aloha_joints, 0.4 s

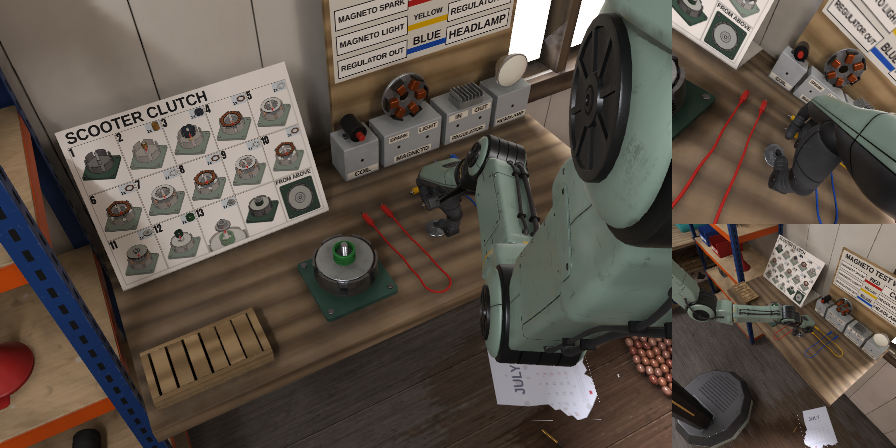R joints 46 18 65 21 -51 -35, 548 -378 25, 1 0 -100, 94 -33 0, 20, tips 22 29 128, 23 83 130, 8 52 90, -13 48 80. Torso joints 833. Camera 29 248 856, 56 -41 -72, -64 -76 -6
[0.802, 0.313, 1.137, 0.359, -0.886, -0.608, 0.17, 0.022, 0.029, 0.128, 0.023, 0.083, 0.130, 0.008, 0.052, 0.090, -0.013, 0.048, 0.080, 0.833]

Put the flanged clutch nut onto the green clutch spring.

[0.792, 0.315, 1.074, 0.325, -0.809, -0.555, 0.17, 0.022, 0.028, 0.128, 0.023, 0.084, 0.130, 0.008, 0.052, 0.089, -0.013, 0.048, 0.080, 0.833]
